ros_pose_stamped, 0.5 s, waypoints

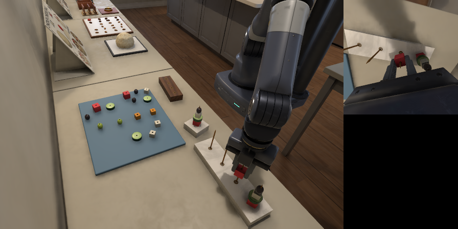R 372 344 91, -1 0 -100, -48 88 0, 26. Base. Camera 714 554 590, -35 -66 -66, -90 43 5
pose: {position: {x: 0.3721, y: 0.3439, z: 0.0914}, orientation: {x: 0.246, y: -0.969, z: 0.000, w: 0.003}}
gripper: {position: 0.0258}
base: {forward: 0.0000, left: 0.0000, turn_left: 0.000}

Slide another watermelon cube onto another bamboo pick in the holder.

pose: {position: {x: 0.3723, y: 0.3438, z: 0.0792}, orientation: {x: 0.246, y: -0.969, z: 0.000, w: 0.002}}
gripper: {position: 0.0230}
base: {forward: 0.0001, left: 0.0002, turn_left: 0.001}
